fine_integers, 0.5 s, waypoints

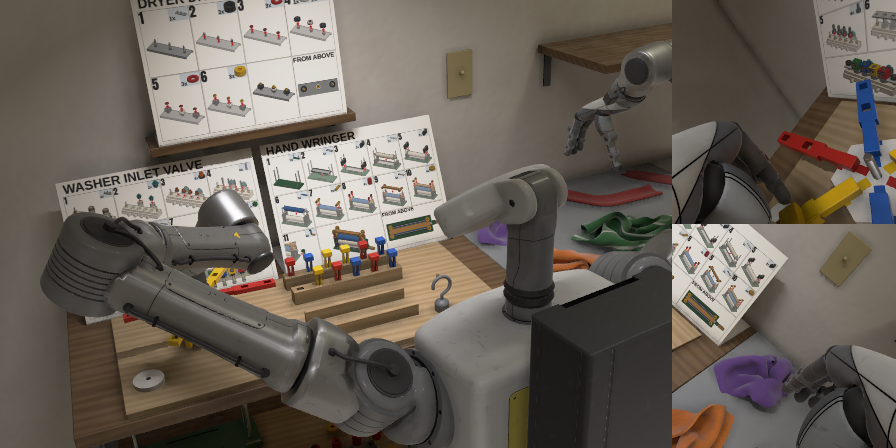R 460 -513 250, 0 0 -100, 100 0 0, 104, tips 9 -10 133, 25 112 135, 7 113 135, -11 113 131. L 561 353 125, 5 2 -100, -57 -82 -4, 14, tips 15 -29 134, 17 -72 135, 7 -47 74, -11 -45 66. Base. Camera -627 596 826, 82 -39 -42, -46 -89 -8
45985,-51306,25020,-22196,-22205,16,10370,877,-990,13309,2488,11225,13492,651,11268,13534,-1137,11308,13134,56147,35251,12472,-29676,9344,-602,1434,1507,-2907,13369,1669,-7191,13528,705,-4732,7439,-1096,-4503,6615,0,0,0

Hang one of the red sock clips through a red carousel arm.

45953,-51279,25046,-22193,-22202,25,10370,878,-985,13311,2491,11221,13493,654,11266,13535,-1140,11305,13136,59322,30127,16054,-28689,12327,-490,1409,1494,-2842,13369,1648,-7108,13528,709,-4783,7810,-1101,-4398,7073,21,-7,-1
